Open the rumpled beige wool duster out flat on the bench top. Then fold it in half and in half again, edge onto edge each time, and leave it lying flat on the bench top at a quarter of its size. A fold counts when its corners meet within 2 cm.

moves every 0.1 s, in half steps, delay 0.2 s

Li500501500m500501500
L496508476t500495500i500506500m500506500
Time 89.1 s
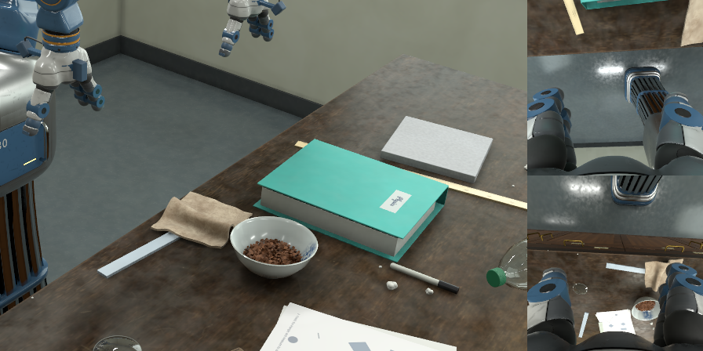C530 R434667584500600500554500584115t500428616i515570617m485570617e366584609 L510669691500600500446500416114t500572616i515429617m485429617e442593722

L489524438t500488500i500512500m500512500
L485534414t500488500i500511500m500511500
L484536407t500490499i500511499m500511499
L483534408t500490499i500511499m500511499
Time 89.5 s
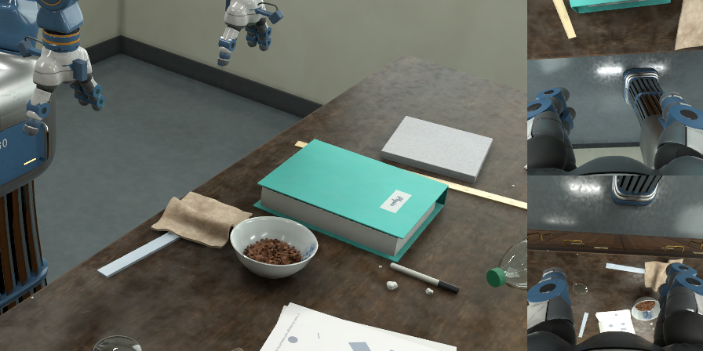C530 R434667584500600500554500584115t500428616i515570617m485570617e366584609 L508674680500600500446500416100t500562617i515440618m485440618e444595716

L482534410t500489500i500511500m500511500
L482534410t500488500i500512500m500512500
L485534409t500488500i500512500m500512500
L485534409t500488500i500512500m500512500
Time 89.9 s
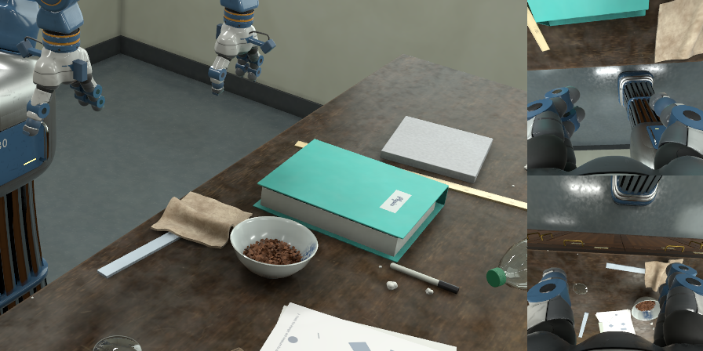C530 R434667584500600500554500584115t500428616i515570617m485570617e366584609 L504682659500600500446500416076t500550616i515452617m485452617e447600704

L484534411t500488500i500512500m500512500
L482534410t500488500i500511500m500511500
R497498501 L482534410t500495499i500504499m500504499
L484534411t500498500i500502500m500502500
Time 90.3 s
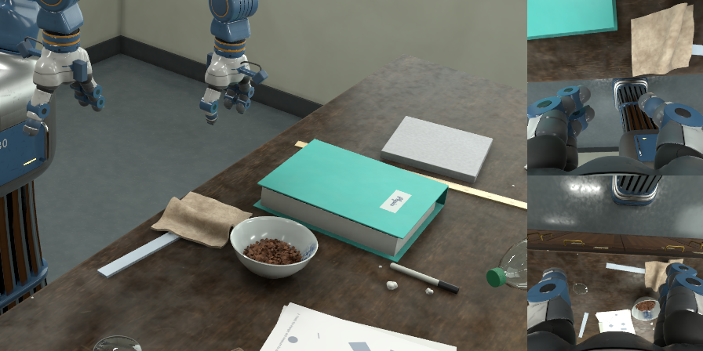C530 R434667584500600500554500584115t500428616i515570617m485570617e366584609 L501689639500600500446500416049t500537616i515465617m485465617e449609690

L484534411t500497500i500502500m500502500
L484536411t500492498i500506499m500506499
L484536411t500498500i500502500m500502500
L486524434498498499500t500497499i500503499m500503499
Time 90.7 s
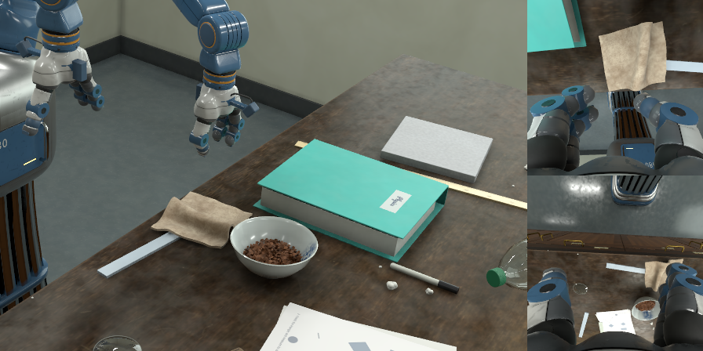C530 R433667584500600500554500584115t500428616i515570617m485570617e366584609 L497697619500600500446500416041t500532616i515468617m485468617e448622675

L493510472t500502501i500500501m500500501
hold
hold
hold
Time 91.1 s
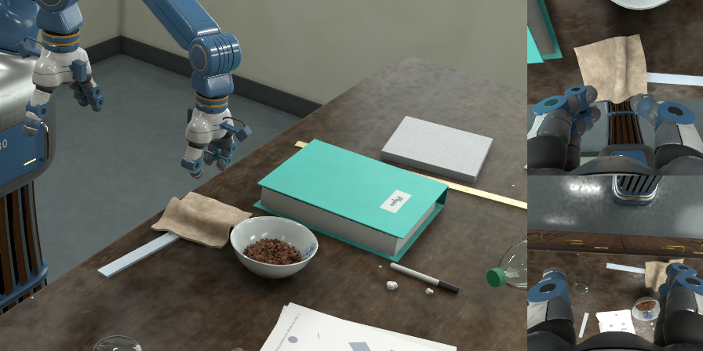C530 R433667584500600500554500584115t500428616i515570617m485570617e366584609 L495701610500600500447500415039t500531616i515470617m485470617e446630668

hold
R500500500 L501516474491502491500
L501534450482502483500
L498542442481500480500e493506492
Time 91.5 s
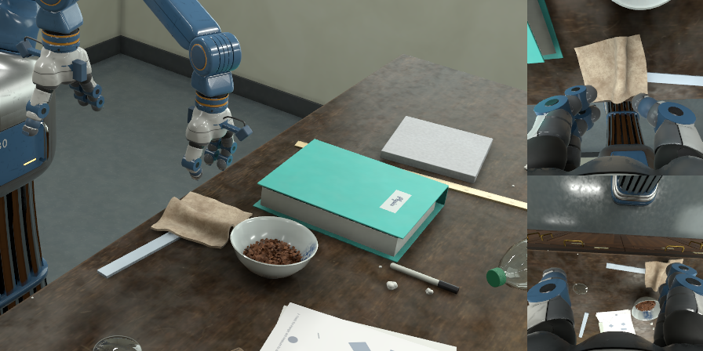C530 R434667584500600500554500584115t500428616i515570617m485570617e366584609 L496702608503600497446499416040t500532616i515470618m485470618e446630668

L499542440480500477500
L499542440479502479500
L498540442479502479500
L498542448481502480500
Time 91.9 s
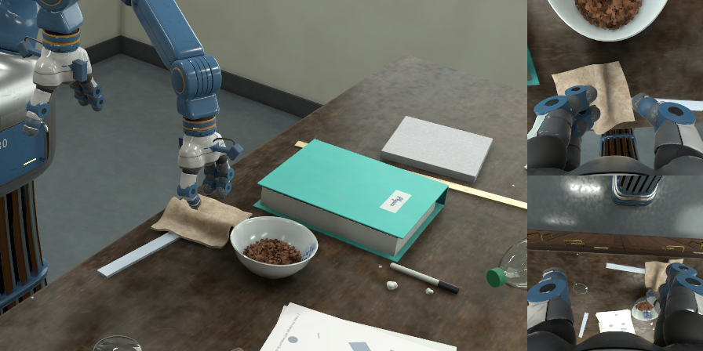C530 R434667584500600500554500584115t500428616i515570617m485570617e366584609 L496712595518597482445494417040t500532616i515470618m485470618e444632664

L500540458483502483500
L498538475489500490500
L500534491
L499520497
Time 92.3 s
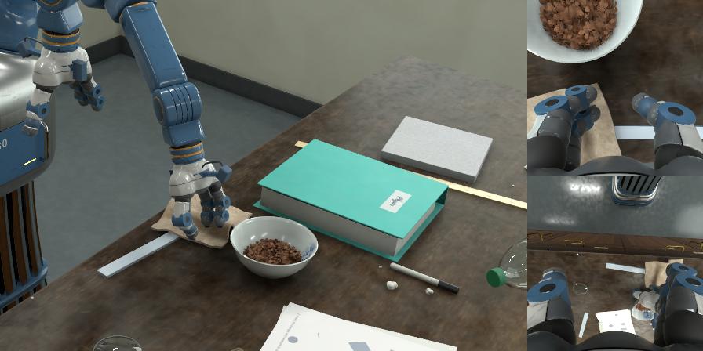C530 R434667584500600500554500584115t500428616i515570617m485570617e366584609 L495721586528591471444491418040t500532616i515470618m485470618e442637660

hold
hold
hold
hold
hold
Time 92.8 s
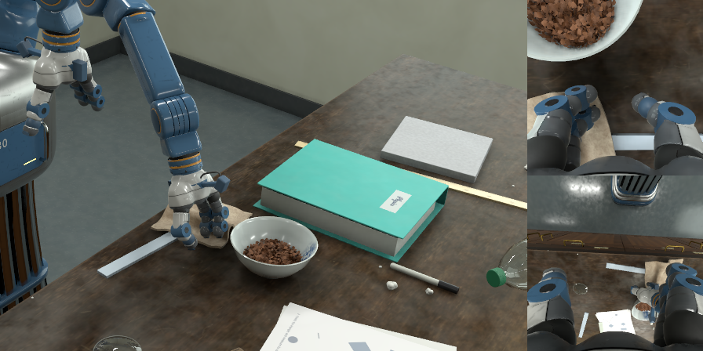C530 R434667584500600500554500584115t500428616i515570617m485570617e366584609 L495724586529591470444491418040t500532616i515470618m485470618e441639659

hold
L499498502
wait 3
L500502500
L500506500
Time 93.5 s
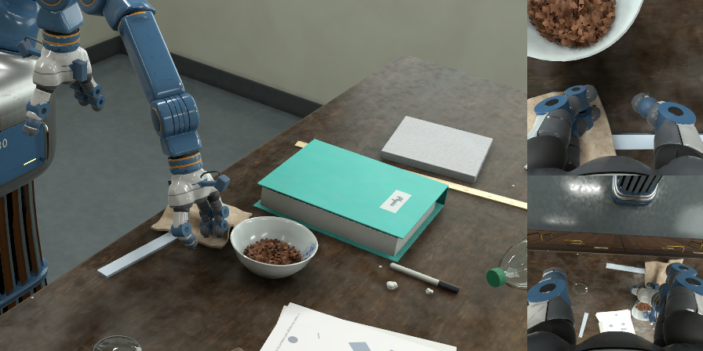C530 R434667584500600500554500584115t500428616i515570617m485570617e366584609 L495723586529591470444491418040t500532616i515470618m485470618e441639660

L500508500
L500508500
L497508501
L497508501
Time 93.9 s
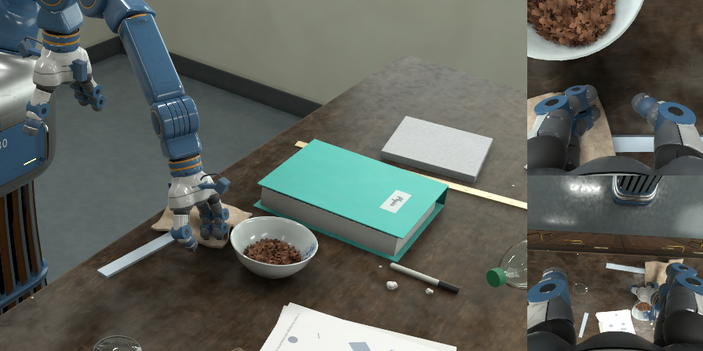C530 R434667584500600500554500584115t500428616i515570617m485570617e366584609 L495725586529591470444491418040t500532616i515470618m485470618e441641659

L500508500
L500510500499500497500
L499510502
L500500500m499499500
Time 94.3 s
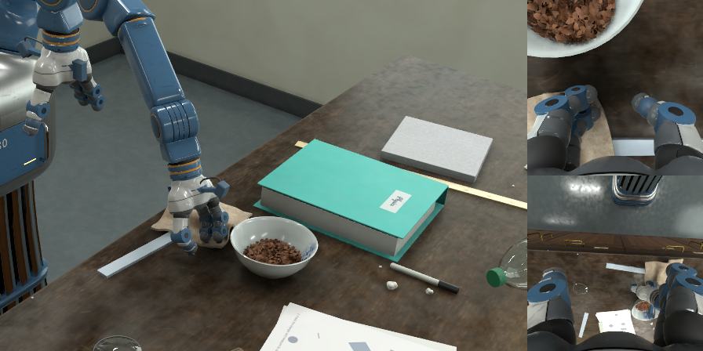C530 R433667584500600500554500584115t500428616i515570617m485570617e366584609 L495727586529591470444491418039t500532616i515470618m485470617e441642659

hold
Lm498498500
hold
L497500501
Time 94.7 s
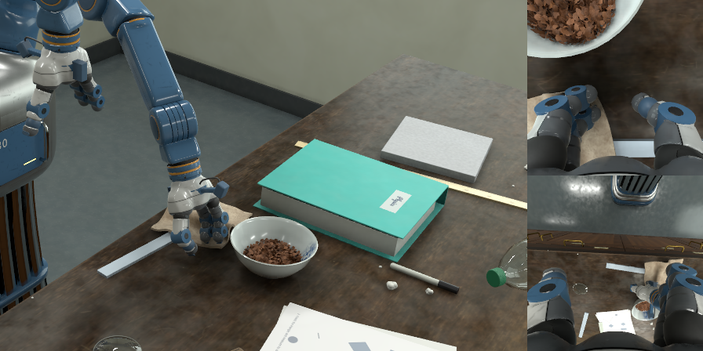C530 R434667584500600500554500584115t500428616i515570617m485570617e366584609 L495727585530591470444491418039t500532616i515470618m485470617e441641659

Lm499498501
hold
hold
L494502495
L487504485501500503500m498498501
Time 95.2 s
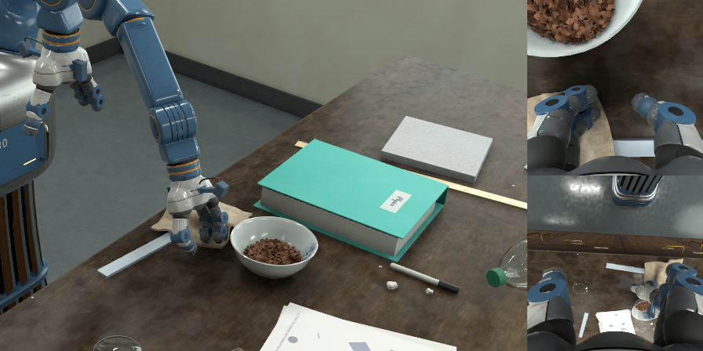C530 R434667584500600500554500584115t500428616i515570617m485570617e366584609 L495727586530591470444491418039t500532616i515470618m485470617e441641659

L483504475
L478504468
L475504464
L477502465m497500500
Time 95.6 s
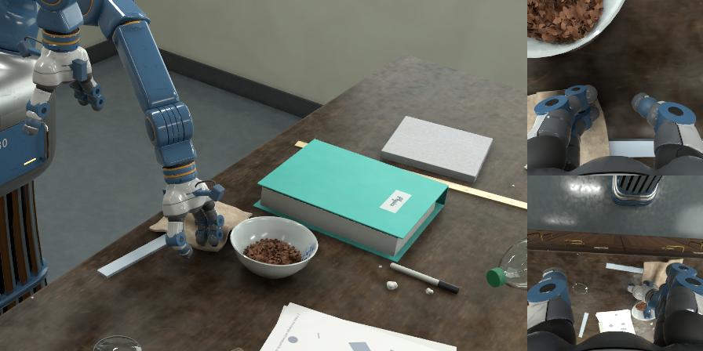C530 R434667585500600500554500584115t500428616i515570617m485570617e366584609 L492727581529591471444491418040t500532616i515470618m486468618e439645656

L484490477m497501500
L493474490
L499462511504510502500
L499462530511522505500m501501500
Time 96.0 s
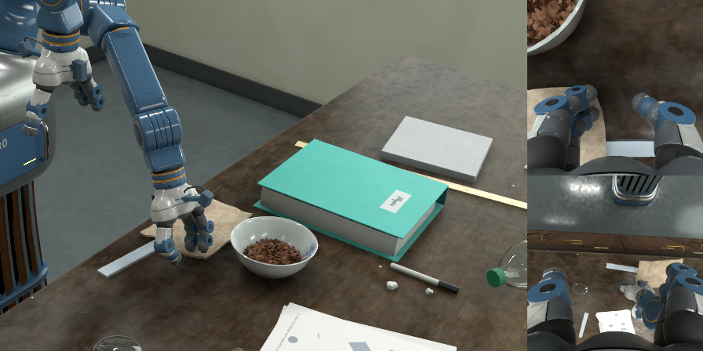C530 R434667584500600500554500584115t500428616i515570617m485570617e366584609 L489724576529591471444491418040t500532616i515470618m483468618e436646654

L501464545516532508500
L501466551520538509500m502501500
L501466555522540510500
L500466557522540510500
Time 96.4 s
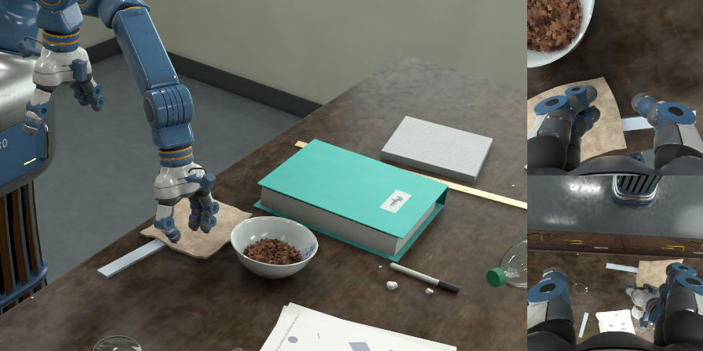C530 R434667584500600500554500584115t500428616i515570617m485570617e366584609 L489716585518595476427497432040t500532616i515470618m484469618e441638659

L502466558522540510500
L501466555522540510500
L501466555523540508500
L503466556523538508500
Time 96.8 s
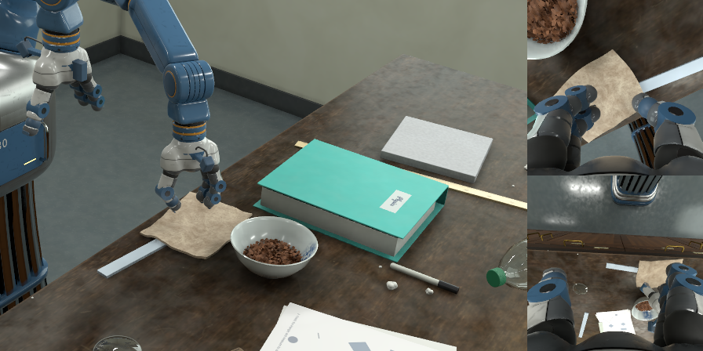C530 R434667584500600500554500584115t500428616i515570617m485570617e366584609 L489709597505599489409500458040t500532616i515470618m485470618e445633665

L499478539516526508500
L500490515507512503500
L499498502
hold
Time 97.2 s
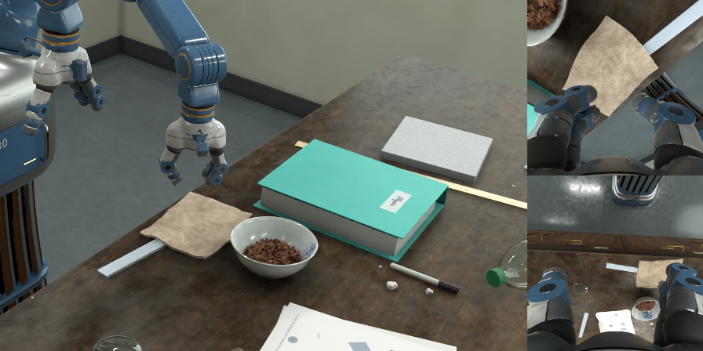C530 R434667585500600500554500584115t500428616i515570617m485570617e366584609 L490704605500600500403500477040t500532616i515470618m485470618e446632667

hold
hold
L507534503495498496500
L515568505491500491500
L516578508489500490500
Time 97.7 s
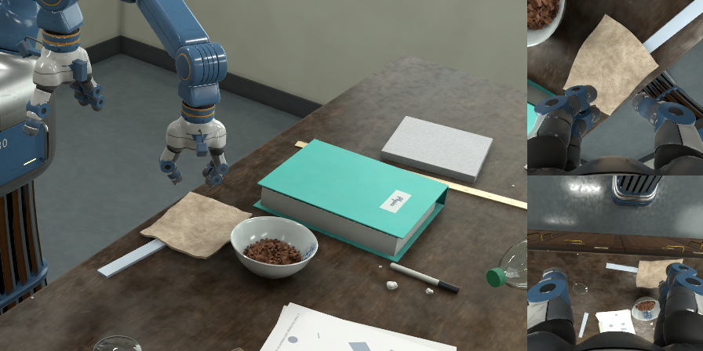C530 R434667584500600500554500584115t500428616i515570617m485570617e366584609 L490705605500600499403500477040t500532616i515470618m485470618e446632667

L516570508488500492500
L511556505492500494500
L507544503495500496500
L504532502
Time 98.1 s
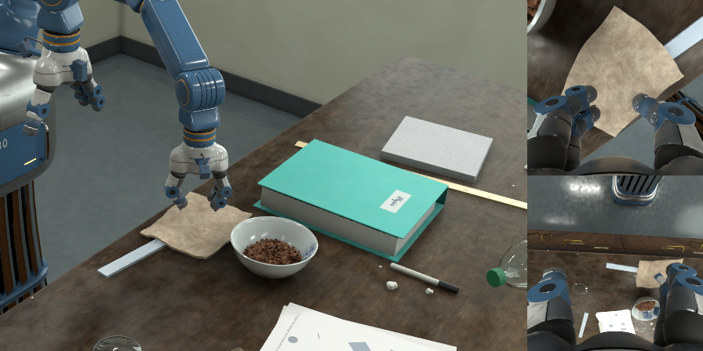C530 R434667584500600500554500584115t500428616i515570617m485570617e366584609 L493721607506599492403504476040t500532616i515470618m485470618e449636669

L499524502498500499500
L493516506e507502508
L485510513500504500500
L480508519500506500500
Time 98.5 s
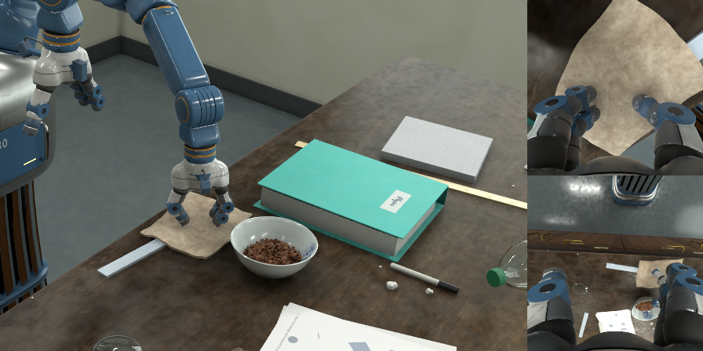C530 R434667584500600500554500584115t500428616i515570617m485570617e366584609 L494728607508599490403505476039t500532616i515470618m485470618e450639670

L476508524500508500500
L480508528502508501500
L488506530t500503501
L500506533503504499500m499500500
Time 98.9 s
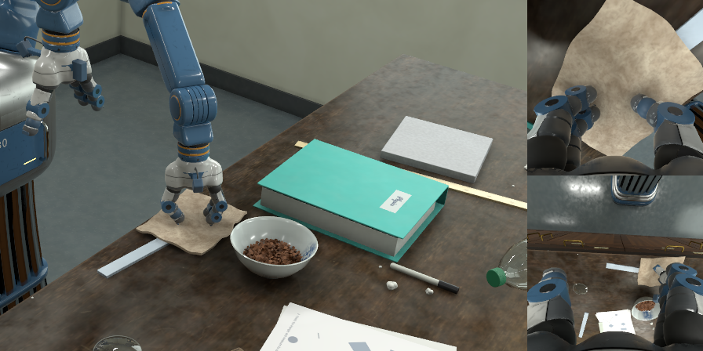C530 R433667584500600500554500584115t500428616i515570617m485570617e366584609 L490728611507599489402505481037t500530615i515470618m485470618e451633673

L508506535t500504501
L514508537
L518508537
L520508538502502501500
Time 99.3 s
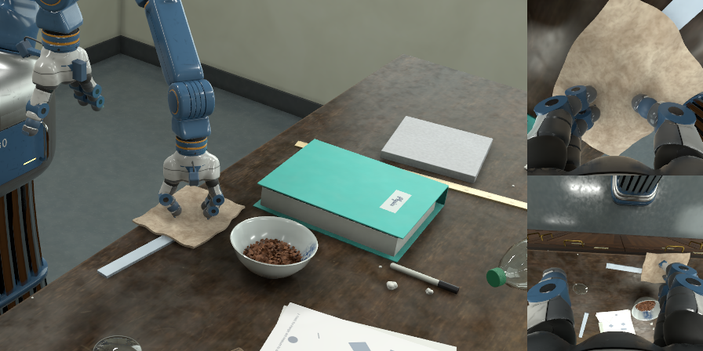C530 R433667584500600500554500584115t500428616i515570617m485570617e366584609 L490728617507599489402505483040t500532616i515470618m485470618e453630677

L521508536
L521508536501502498500
L519508535t500500501m499499500
L512508526503502499500
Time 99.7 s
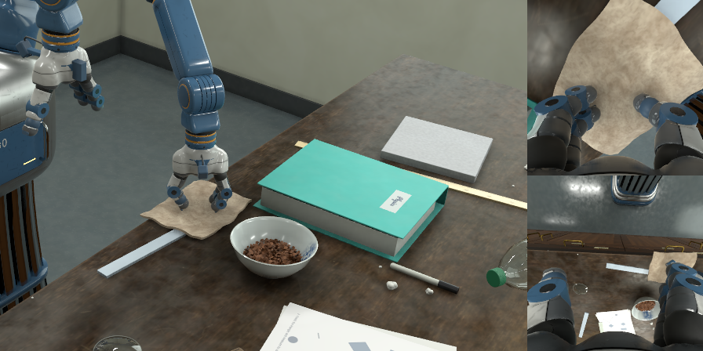C530 R433667584500600500554500584115t500428616i515570617m485570617e366584609 L494728624506599489401504484041t500534616i515470618m485470617e456629682

L506508511503502499500t500499501
Lm500499499
Lt500498500
Lm500499500
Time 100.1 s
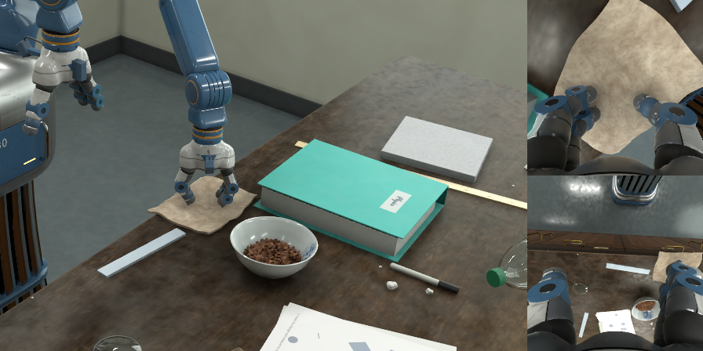C530 R433667584500600500554500584115t500428616i515570617m485570617e366584609 L496728627506599489401504485041t500533616i515470618m484470617e456629684

L503506503t500501500i500497500m500497501
L503490503t500504500i500495500m500495501
L497472505500500496500t500505500
L478460514497502488500
L458458529493504477500t500502500
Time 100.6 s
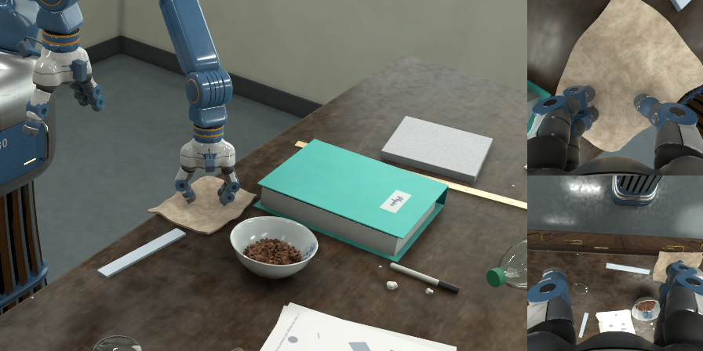C530 R434667584500600500554500584115t500428616i515570617m485570617e366584609 L496726628507599489401505485047t500536616i515466618m484466617e456626685

L447460537491504472500
L444462540490504473500t500499500
L447468537491504476500
L452474533492504479500
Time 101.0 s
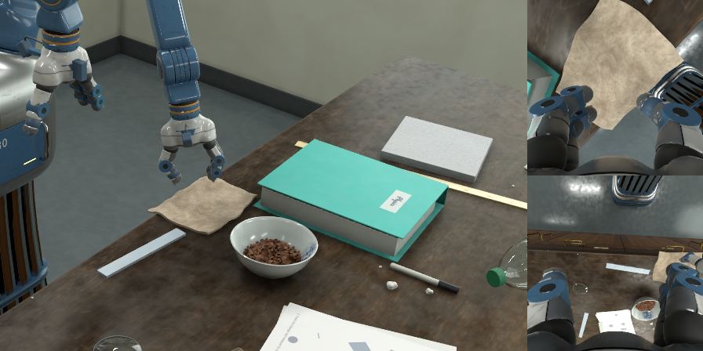C530 R433667584500600500554500584115t500428616i515570617m485570617e366584609 L486717636525595482404523487050t500538616i515465618m484465618e443605684

L462478524493502481500
L483484514
hold
hold
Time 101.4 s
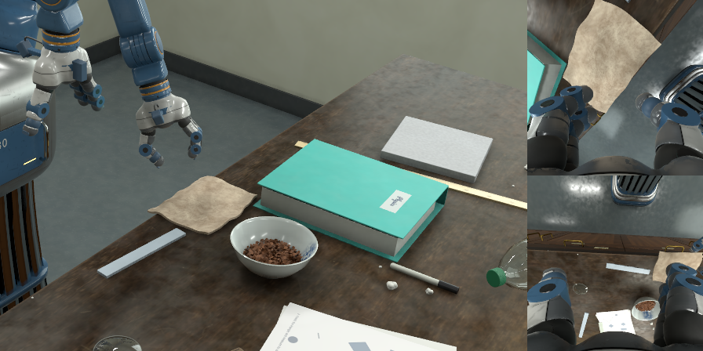C530 R433667584500600500554500584115t500428616i515570617m485570617e366584609 L478712641537590477407535487049t500537616i515465618m484465618e424596672

hold
hold
hold
hold
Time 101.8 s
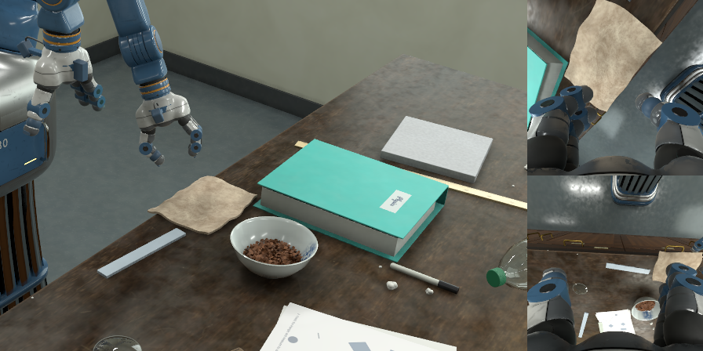C530 R433667584500600500554500584115t500428616i515570617m485570617e366584609 L478712641537590477407534487049t500537616i515465618m484465618e424596673

L493518501492498488500
L489530499483498475500
L491528496479498464500
L492530498478496461500
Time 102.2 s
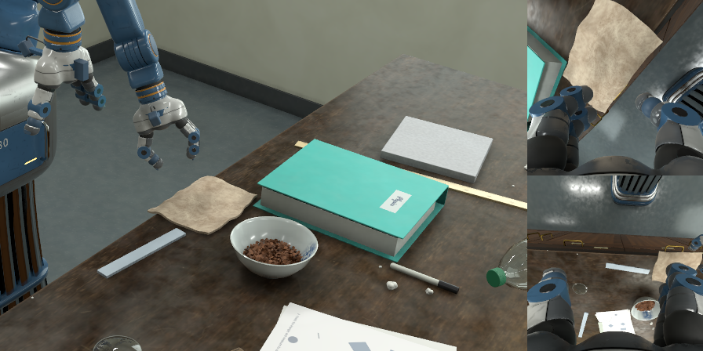C530 R434667585500600500554500584115t500428616i515570617m485570617e366584609 L477716641544585472410541484049t500537616i515465618m484465618e412604658

L496536505476496460500
L496540505476496460500
L493540501480498467500e446630460
L494538499487498476500e464602479
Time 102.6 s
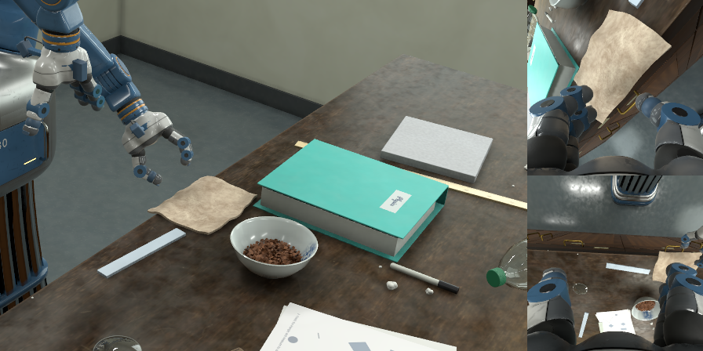C530 R434667585500600500554500584115t500428616i515570617m485570617e366584609 L476724641567563461426562473049t500537616i515465618m484465618e393632639

L500538500492498488500e483570490
L505534498
L511524494
L518514489
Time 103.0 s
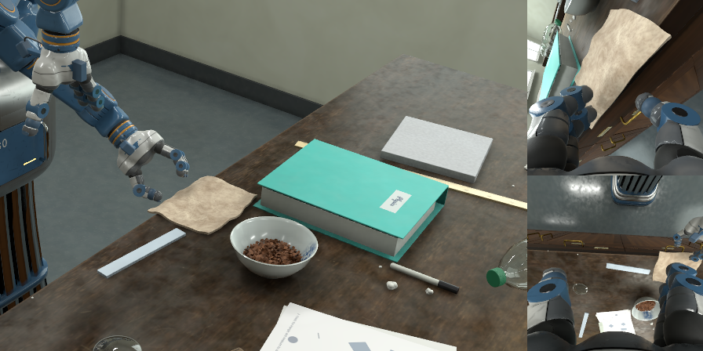C530 R434667585500600500554500584115t500428616i515570617m485570617e366584609 L476732641574552458434568468049t500537616i515465618m484465618e389648636

L523504489
L523500489
L516498490
hold
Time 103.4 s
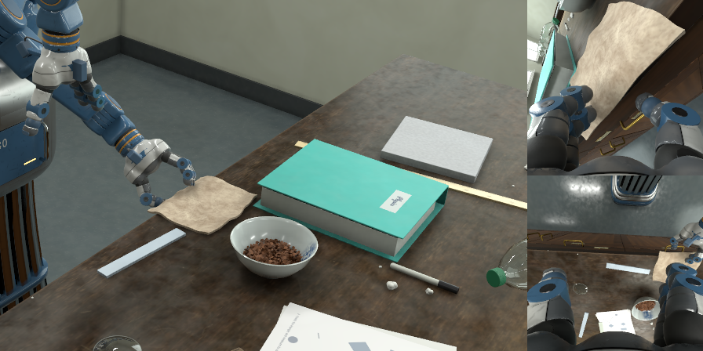C530 R434667584500600500554500584115t500428616i515570617m485570617e366584609 L480734638574552458434568468049t500537616i515465618m484465618e393650636

L500498500
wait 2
Lt500498500i500501500
Lt500493503i500506502
hold
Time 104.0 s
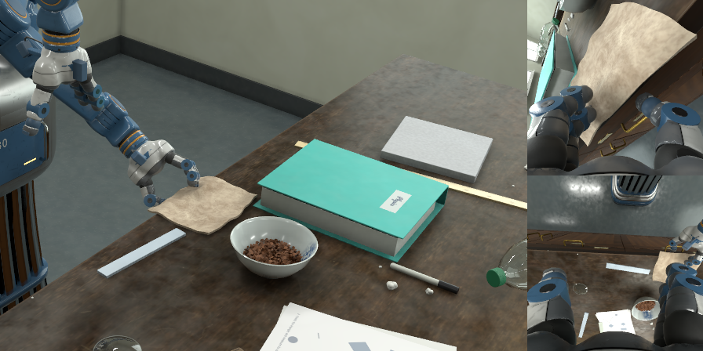C530 R434667584500600500554500584115t500428616i515570617m485570617e366584609 L481734638574552458434568468049t500536616i515465618m484465618e394649636

Lt500493502i500506501
Lt500490500i500506501
Lt500489499i500506501
Lt500488498i500506501
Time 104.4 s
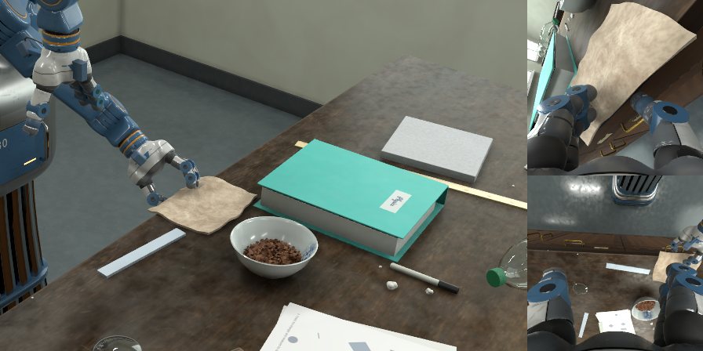C530 R434667584500600500554500584115t500428616i515570617m485570617e366584609 L481734638574552458434568468038t500528619i515471620m484465618e394649636

Lt500488497i500506501
Lt500487496i500506500
Lt500490496i500506500
Li500506500
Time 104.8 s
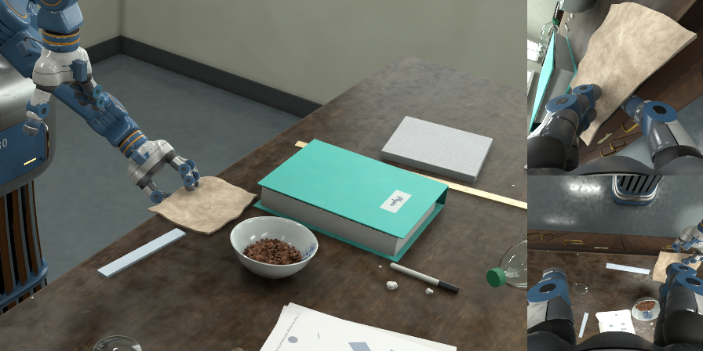C530 R434667584500600500554500584115t500428616i515570617m485570617e366584609 L481734638574552458434568468021t500514616i515477621m484465618e394649636

Li500506499
Li500506499
Li500506499
Li500506499
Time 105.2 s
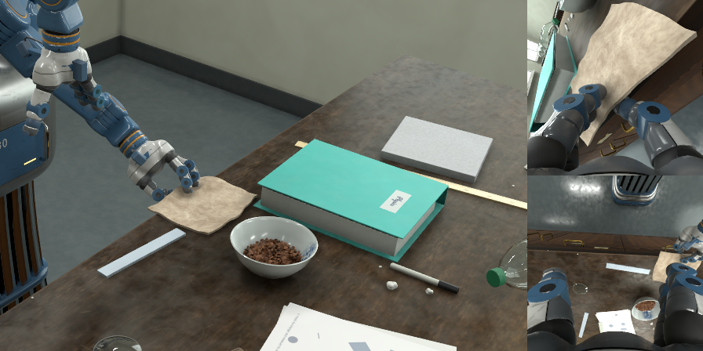C530 R434667584500600500554500584115t500428616i515570617m485570617e366584609 L481734638574552458434568468012t500508614i515483621m484465618e394649636

Li500506499
Li500506499
L500498500i500506498
L500494500503500503500i500506498
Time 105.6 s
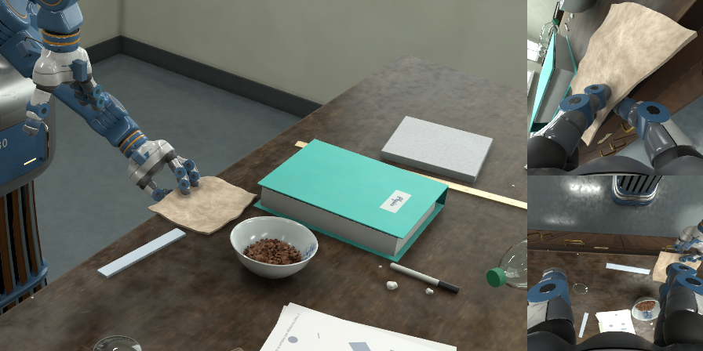C530 R434667584500600500554500584115t500428616i515570617m485570617e366584609 L481734638574552458434568468009t500508614i515488621m484465618e394649636

L503490499506502507500i500506498e504478502
L503486499505502509500i500506498e507474503
L501486498503500508500i500507497e509468504
L501490498e507480503
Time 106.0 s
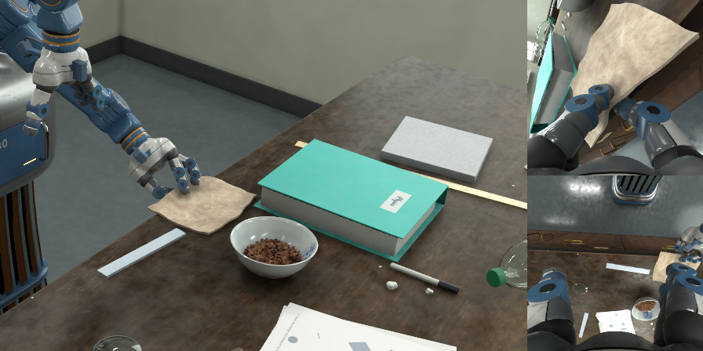C530 R434667584500600500554500584115t500428616i515570617m485570617e366584609 L482732637571556459431566470009t500509614i515491620m484465618e395645637

L500496500502500501500e505492503
Le502496501
L500500500
L500498500501500503500
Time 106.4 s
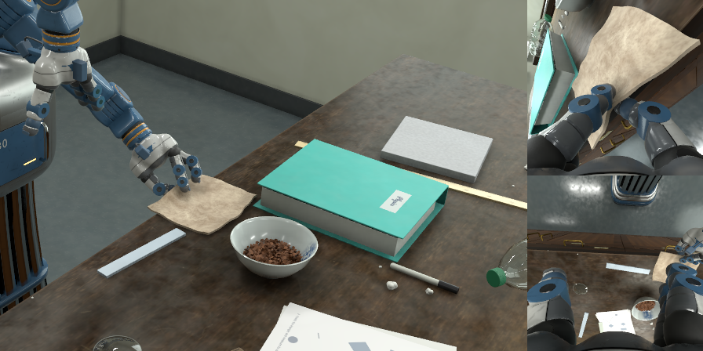C530 R434667584500600500554500584115t500428616i515570617m485570617e366584609 L482731637570558459430565471008t500509614i516492620m484465618e396642637

L501490498507500514500
L503480497512500526500
L505476498517500530500
L505476498517500530500e561406550
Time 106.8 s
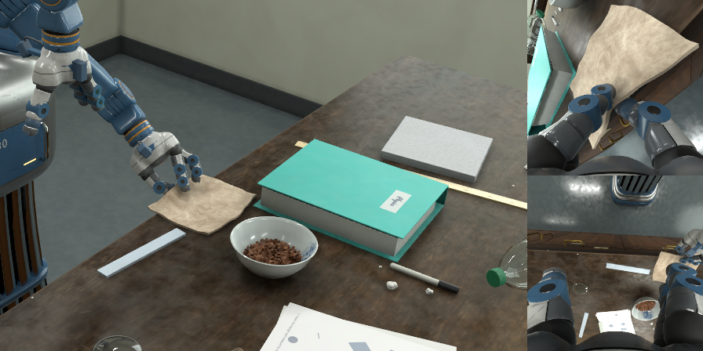C530 R433667584500600500554500584115t500428616i515570617m485570617e366584609 L482728637564567463423559474009t500510614i516492620m484465618e401632640

L509476495517500530500e574410565
L510478493518500533500e593414585
L511480494517500530500e610428606
L516482494517500525500e626452627
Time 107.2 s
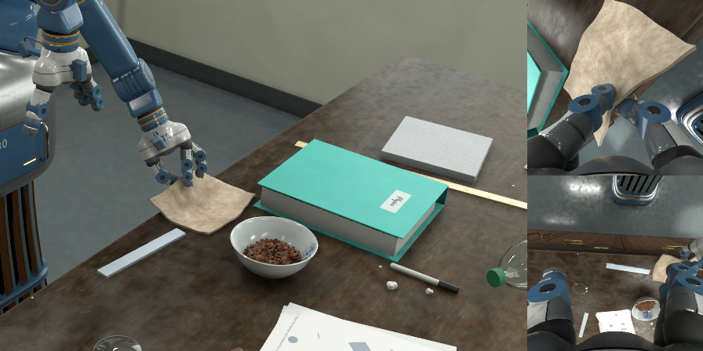C530 R433667584500600500554500584115t500428616i515570617m485570617e366584609 L484724635546585473411542481009t500510615i516493619m484465618e417612654

L519482491515500525500e629484635
L527480488515500525500e613516618
L526484488517502530500e587542582
L525490483516502532500e566558544
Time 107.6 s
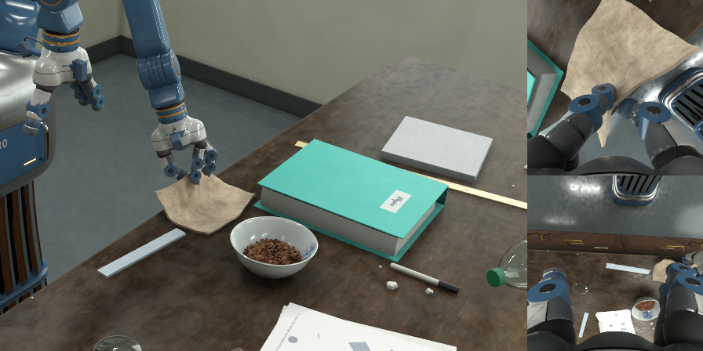C530 R434667585500600500554500584115t500428616i515570617m485570617e366584609 L489720633529594484405527484009t500510615i516493619m484465618e443608681

L524498480516500532500
L526500481518500533500
L529504480517500530500
L531506481514500526500
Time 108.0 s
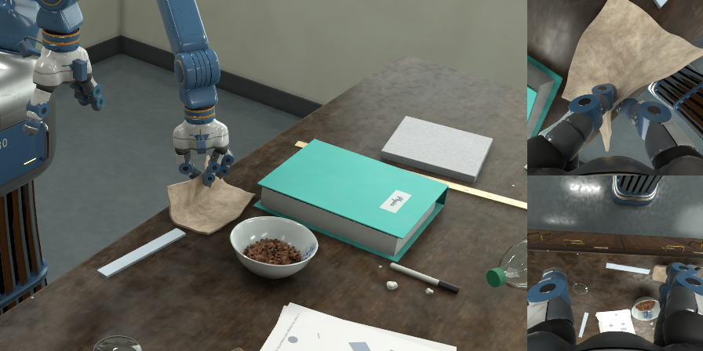C530 R434667584500600500554500584115t500428616i515570617m485570617e366584609 L495718629505600497401505487009t500510615i516493619m484465618e455623685

L530510483509500518500
L529514485
L525516485
L521518488499500497500
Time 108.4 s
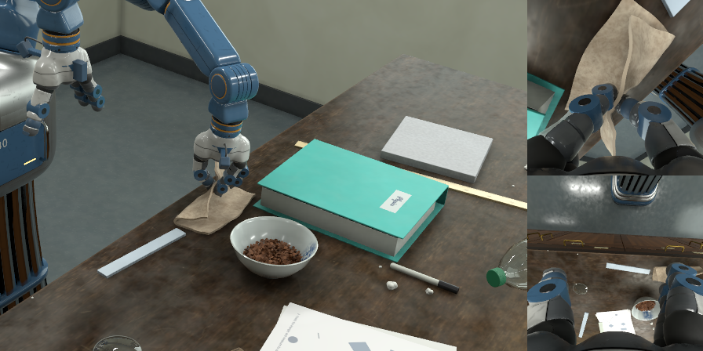C530 R434667584500600500554500584115t500428616i515570617m485570617e366584609 L502721625491600504401492487009t500511615i516493619m484465618e456642676

L516520490498500495500
L512522492497500492500
L508518497
hold
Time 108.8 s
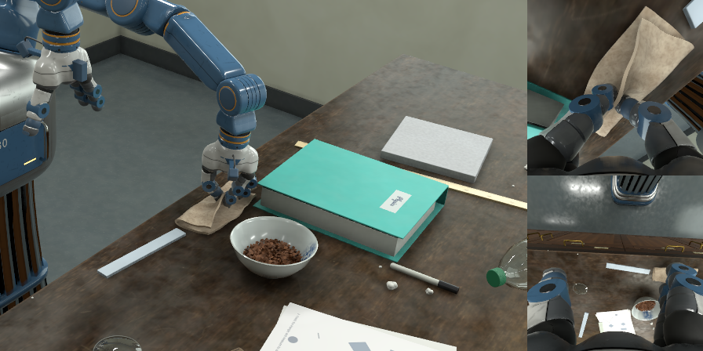C530 R434667584500600500554500584115t500428616i515570617m485570617e366584609 L506725623494600503401495487009t500510615i516493619m484465618e454651673

hold
hold
Lt500499499i499503498m500502500
L500498500498500499500t500515501i499487498m500512500
L501496498499500497500t500525500i498471495m500507500
